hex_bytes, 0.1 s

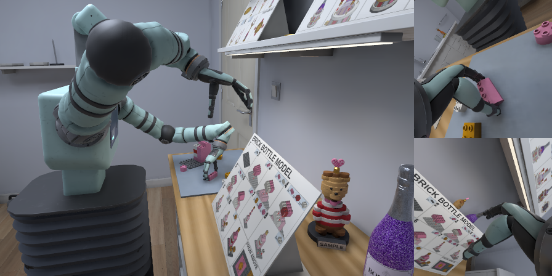R 55 121 642, 21 95 -23, 97 -23 -7, 81, tips 13 -10 103, 18 89 104, 3 89 105. L 10 479 1035, 0 100 0, 56 -1 83, 69, tips 13 2 104, 18 -80 107, 3 -80 105. Base. Camera 504, 0 29 96, 100 2 0

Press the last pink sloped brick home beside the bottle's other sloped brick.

80080080080080080000080080080080080080080080080080080080080080080043A8017D88017FE8187FF8008317F9800800800
